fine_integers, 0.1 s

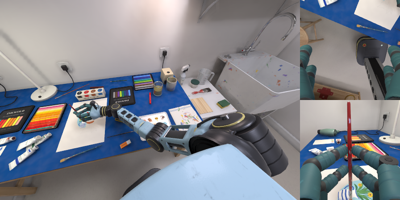R 623 116 122, 50 87 0, 87 -50 0, 3, tips 19 -10 131, 19 10 131, -19 10 131, -19 -10 131. L 465 329 404, 0 0 -100, 0 -100 0, 112, tips 19 66 131, 19 -66 131, -19 -66 131, -19 66 131. Base. Head -34 49. Camera 118 -42 613, 54 -37 -75, -56 -83 0
62323,11578,12190,-15854,-9155,-15815,334,1857,-1001,13068,1857,952,13066,-1857,992,13107,-1857,-983,13095,46540,32864,40379,31398,2,-33,11170,1857,6605,13107,1857,-6608,13105,-1857,-6608,13105,-1857,6605,13106,0,0,0,-5986,8516

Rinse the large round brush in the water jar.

62288,11569,12258,-15841,-9164,-15824,0,1856,-825,13007,1857,536,12897,-1857,590,12956,-1857,-571,12910,46536,32855,40376,31409,3,-17,11170,1857,6605,13107,1857,-6608,13105,-1857,-6608,13105,-1857,6605,13106,0,0,0,-5983,8516
